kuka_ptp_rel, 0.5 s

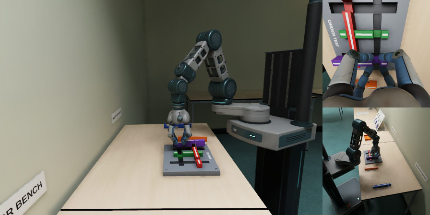R joints 53 -62 17 127 0 38 81, 461 -83 66, -2 0 -100, 32 -95 0, 27, tips 0 -23 156, 23 0 156, 0 23 157, -24 0 157. Torso joints 525. Base. Camera 896 685 409, -40 -89 -20, -91 41 -3

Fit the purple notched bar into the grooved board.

PTP_REL {A1 2.27, A2 -2.53, A3 3.55, A4 -2.22, A5 -0.36, A6 -0.48, A7 0.53}
GRIP(12.5)
SET_middle({middle_x -1.0, middle_y -0.1, middle_z -0.9})
